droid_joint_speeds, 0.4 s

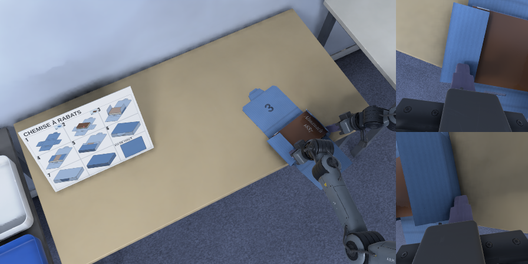R joints -8 12 -8 90 -20 -44 50, 467 -209 33, 51 18 -84, -22 -92 -33, 0. L joints 20 2 -45 68 -8 -62 42, 519 -14 51, 37 -9 -93, -19 -98 2, 0. Torso joints 599. Base. Camera 430 686 1520, 27 -33 -90, -77 -64 0

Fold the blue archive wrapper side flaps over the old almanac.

[0.00, 0.00, 0.00, 0.00, 0.00, 0.00, 0.00, 1.00, 0.00, 0.00, -0.02, 0.01, 0.03, -0.02, 0.01, 1.00, 0.000, 0.000, 0.000, 0.000]
